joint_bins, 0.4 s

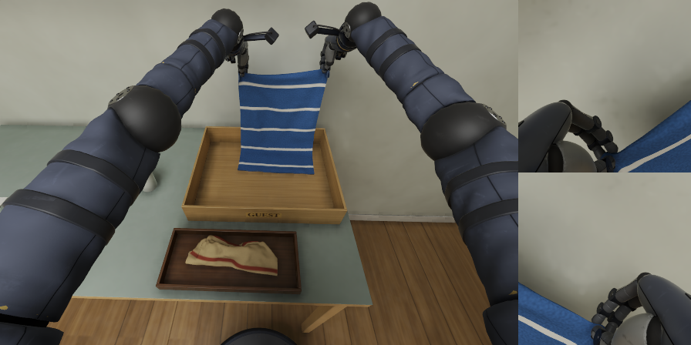R joints 87 17 -63 39 48 -56 25, 833 -210 344, 24 0 -97, 97 -3 24, 0, tips 19 44 121, 23 59 125, 5 52 122, -10 43 56, -22 42 51. L joints 92 -8 -65 14 47 -50 25, 838 52 331, 24 0 -97, -97 3 -24, 0, tips 14 -44 122, 24 -57 124, 6 -58 125, -10 -43 56, -22 -42 51. Torso joints 784. Base. Head 0 49. Camera 129 0 653, 66 0 -75, 0 -100 0

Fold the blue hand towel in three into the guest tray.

124 131 127 137 125 127 134 0 128 128 128 128 128 128 128 128 128 128 128 128 128 128 128 124 137 116 146 132 125 139 1 128 128 128 128 128 128 128 128 128 128 128 128 128 128 128 128 128 128 128 128 128
